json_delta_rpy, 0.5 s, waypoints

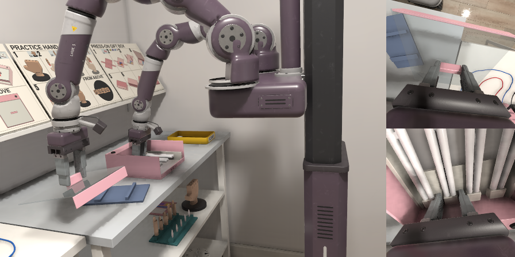R 552 -143 35, 18 0 -98, 0 100 0, 40. L 451 342 142, 5 0 -100, 0 100 0, 49. Base. Camera -149 983 425, 37 -90 -22, -93 -36 -8

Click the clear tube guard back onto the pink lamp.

{"right": {"position": {"x": -8.4, "y": -0.4, "z": 50.4}, "rotation": {"roll": 0.0, "pitch": -0.1, "yaw": 0.1}}, "left": {"position": {"x": -1.0, "y": -51.2, "z": 1.8}, "rotation": {"roll": 0.2, "pitch": -1.3, "yaw": 0.1}, "grip": 0.42}}
